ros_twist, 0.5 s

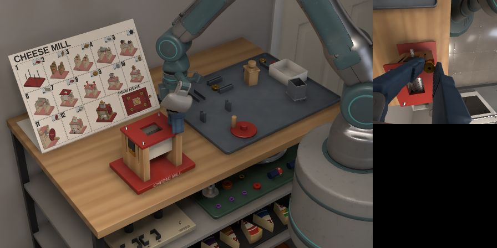R 383 324 154, -10 3 -99, -95 31 11, 24. Base. Camera -759 1073 1165, 67 -46 -59, -56 -83 1

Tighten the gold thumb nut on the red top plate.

twist: {linear: {x: 0.002, y: 0.005, z: 0.000}, angular: {x: 0.00, y: -0.01, z: -0.53}}
gripper: {position: 0.000}
cmd_vel: {linear: {x: 0.000, y: 0.000}, angular: {z: 0.000}}
